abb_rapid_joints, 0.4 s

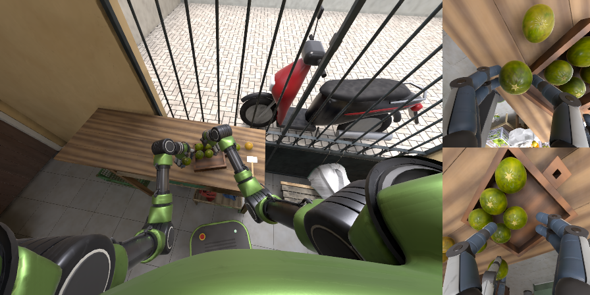R joints -19 13 96 19 -69 153, 575 -13 93, 5 4 -100, -71 -71 -7, 65, tips 0 -41 145, 12 40 147, -12 40 146. L joints -5 4 106 29 -82 135, 520 130 80, 0 0 -100, 60 -80 0, 46, tips 0 31 145, 12 -32 147, -12 -31 147. Torso joints 633. Base. Camera 102 -9 845, 53 -8 -84, -15 -99 0
T_ROB_R: MoveAbsJ [-18.9,12.8,95.9,18.9,-68.9,153.4], vmax, fine, tool0;
T_ROB_R: g_MoveTo 64.7;
T_ROB_R: Set_thumb [0.0,-41.4,145.3];
T_ROB_R: Set_index [11.5,40.5,146.7];
T_ROB_R: Set_middle [-11.5,40.4,146.3];
T_ROB_L: MoveAbsJ [-4.9,3.7,106.2,29.0,-81.6,135.2], vmax, fine, tool0;
T_ROB_L: g_MoveTo 45.8;
T_ROB_L: Set_thumb [0.0,31.3,144.9];
T_ROB_L: Set_index [11.5,-31.9,146.6];
T_ROB_L: Set_middle [-11.5,-31.2,146.6];
Set_torso [633.1];
Set_base [0.0,0.0,0.0];

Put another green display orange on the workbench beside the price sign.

T_ROB_R: MoveAbsJ [-20.7,12.6,94.1,18.1,-66.2,154.5], vmax, fine, tool0;
T_ROB_R: g_MoveTo 65.4;
T_ROB_R: Set_thumb [0.0,-41.7,145.3];
T_ROB_R: Set_index [11.5,41.0,146.7];
T_ROB_R: Set_middle [-11.5,40.8,146.3];
T_ROB_L: MoveAbsJ [-2.0,2.6,104.1,29.0,-79.3,133.3], vmax, fine, tool0;
T_ROB_L: g_MoveTo 31.4;
T_ROB_L: Set_thumb [0.0,23.8,144.1];
T_ROB_L: Set_index [11.5,-23.9,145.4];
T_ROB_L: Set_middle [-11.5,-25.2,145.5];
Set_base [0.0,-0.1,0.0];
